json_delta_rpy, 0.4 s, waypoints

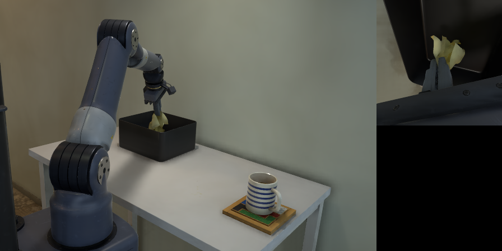R 627 314 158, 36 19 -91, -86 -30 -40, 2. Base. Camera -377 -680 534, 74 61 -29, 65 -76 5

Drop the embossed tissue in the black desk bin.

{"arm": {"position": {"x": 0.3, "y": -0.1, "z": 0.9}, "rotation": {"roll": -0.1, "pitch": 0.1, "yaw": 0.0}, "grip": 0.38}, "base": {"forward": 0.0, "left": 0.1, "turn_left": 0.0}}
